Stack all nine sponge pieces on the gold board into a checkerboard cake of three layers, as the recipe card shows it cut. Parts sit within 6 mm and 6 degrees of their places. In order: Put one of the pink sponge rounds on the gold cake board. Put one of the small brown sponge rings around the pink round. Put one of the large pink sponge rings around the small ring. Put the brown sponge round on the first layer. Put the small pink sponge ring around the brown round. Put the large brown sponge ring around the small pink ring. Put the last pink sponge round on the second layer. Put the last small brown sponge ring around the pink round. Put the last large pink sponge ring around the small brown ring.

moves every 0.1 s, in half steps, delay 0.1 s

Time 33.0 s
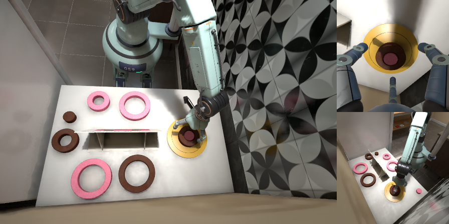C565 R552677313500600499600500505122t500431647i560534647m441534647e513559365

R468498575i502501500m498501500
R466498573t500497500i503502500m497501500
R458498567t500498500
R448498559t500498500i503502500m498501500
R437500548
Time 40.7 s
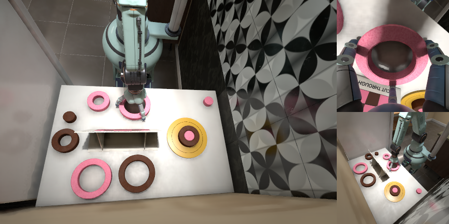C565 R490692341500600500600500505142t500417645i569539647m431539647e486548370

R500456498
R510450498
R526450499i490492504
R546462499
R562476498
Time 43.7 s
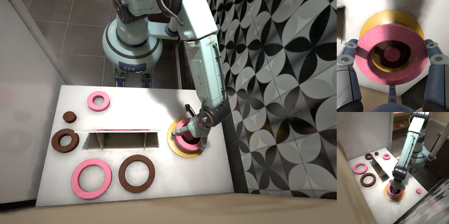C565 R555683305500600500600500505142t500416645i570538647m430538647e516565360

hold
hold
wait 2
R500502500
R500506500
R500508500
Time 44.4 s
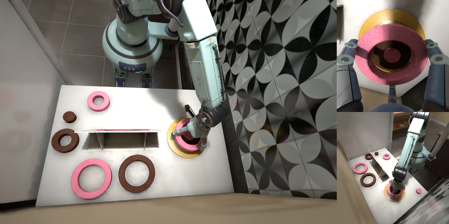C565 R555684305500600500600500505142t500416645i570538647m430538647e516565359

R500510500
R500512500
R500514502
R500516502
R500516502
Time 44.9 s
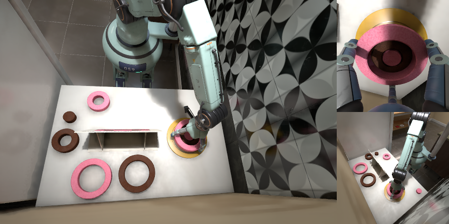C565 R555687305500600500600500505142t500416645i570538647m430538647e517567358

R500514500
R500512500
R500512500
R500512500
R500508500
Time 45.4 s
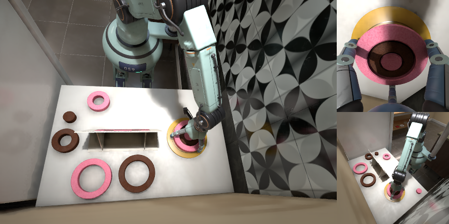C565 R556691305500600500600500505142t500416645i570538647m430538647e518569357

R500506500
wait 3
R500500500t501506502i496497501m504496501
Rt500501500i500500501m500500501
Rt500498499i502501500m498501500
Rt500496498i503501499m497502499
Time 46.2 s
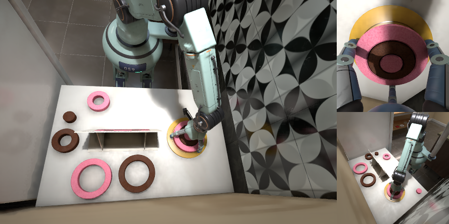C565 R556693305500600500600500505142t500415645i570539647m430539646e518570356

Rt500491495i508505495m492505495
Rt500488492i513508490m487509490
Rt500492494i510507492m490507492
Rt500497498m495504496
Ri501502499
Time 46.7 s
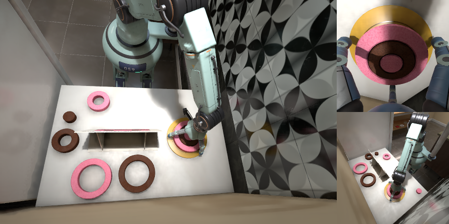C565 R556692305500600500600500505142t500403637i582546639m418546639e518570356

Rt500501501
hold
hold
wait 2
R498496500
R498488502
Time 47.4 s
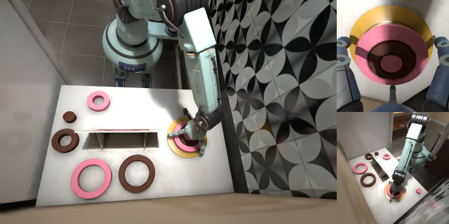C565 R556692305500600500600500505142t500404638i583548638m417548638e518570356

R500478502
R502470500500498500500
R500460500
R498454506
R489452524
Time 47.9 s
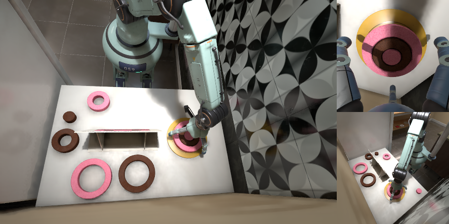C565 R555684306500600500600500506142t500404638i583548638m417548638e517566359

R483456542500498500500t500502501i498499501m502499501
R476468557t500505503i494496504m507497504
R472482567t500505504i496497504m505498504
R472492573502498500500t500502501i497498502m503498502
R470496575t500503502i497498502m502499502
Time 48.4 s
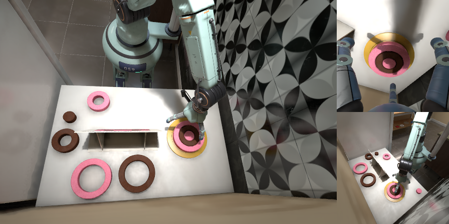C565 R550676320500600499600500507142t500408641i579545641m421546641e511554369

R464500571502498502500t500502501i496498502m503498502
R456500565t500505503i492496504m507496504
R445502550500498500500i497499503m504498503
R431500536500496500500t500504502i498499501m503498502
R425498518t500503502i498499502m503498502
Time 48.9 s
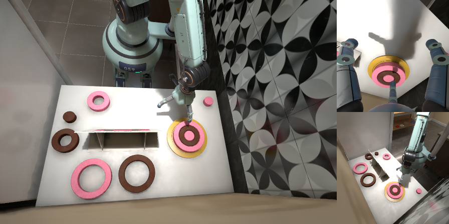C565 R539676336500600499600500508142t500413643i573542645m427542645e504546379

R422498504502498500500t500503502i496497502m504498502
R422498498502498500500t500504502i497498501m504498501
R422498498500496502500t500505501i496498500m505497500
R422498496t500505501i496498500
R422502494500498502500t500508500i496497500m504498500
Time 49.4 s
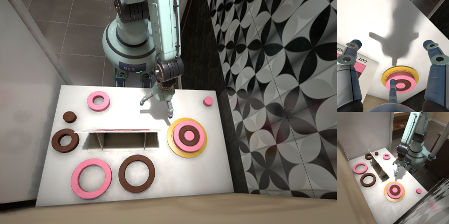C565 R518675338501600500599499512142t500419646i569540647m432539647e494541383

R420502494500498502500t500505500i496497500m503498500
R418500496500498502500t500503500i496498500m504497500
R422498494500498502500t500502500i496498500m504498500
R424498494500496502500t500503500i496498500m504498500
R424500496t500503500i496498500m504498500
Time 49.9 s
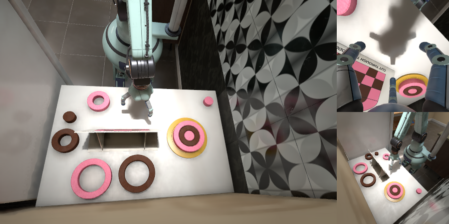C565 R494675336500600500599500514127t500427647i561535647m439535647e486540384

R422502496500498502500t500503500i496498500m504498500
R422502496500498502500t500503500i496498500m504498500
R422500496500496502500t500509500i496498500m504497500
R420498496t500504500i496497500m504498500
R418498496500498502500t500508500i496497500m504497500
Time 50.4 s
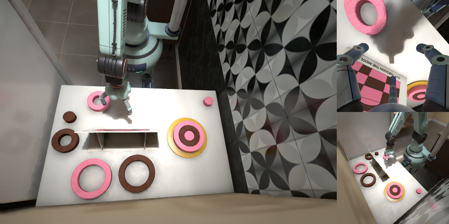C565 R473675336500600500599500517113t500435647i556532647m445532647e480540383

R418502496500498502500t500501500i496497500m504498500
R420504494t500507500i496498500m504497500
R422502490500498500500t500502500i495498500m504498500
R424500486t500508500i495498500m505497500
R426502482500498502500t500502500i496497500m505498500
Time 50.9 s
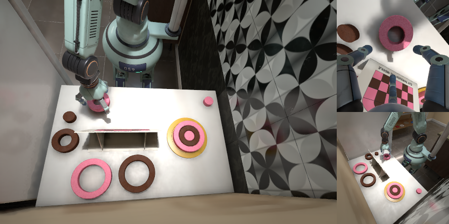C565 R451675334501600500598499519099t500441647i549529647m451528647e472542381

R425502476t500507500i496497500m505498500
R425502470500498502500t500501500i496497500m504498500
R429504468500498502500t500507500i495498500m504497500
R433506468500498502500t500501500i495498500m504497500
R437510472t500503500i496498500m504497500
